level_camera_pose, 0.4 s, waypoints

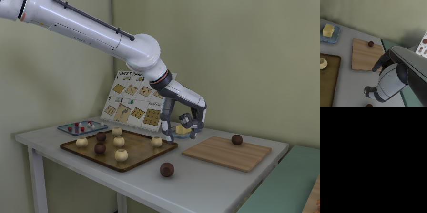R 67 241 768, -1 99 11, 92 -4 39, 35, tips 21 27 176, 22 105 178, 9 61 106, -14 57 94, -31 55 85. Base. Camera 343, 0 19 98, 100 1 0
R517560442499599511592496539035t500500500i500500500m500500500r500500500l500500500 B500500500

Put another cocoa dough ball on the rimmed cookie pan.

R506563425502599516600499494034i500499500m500500499
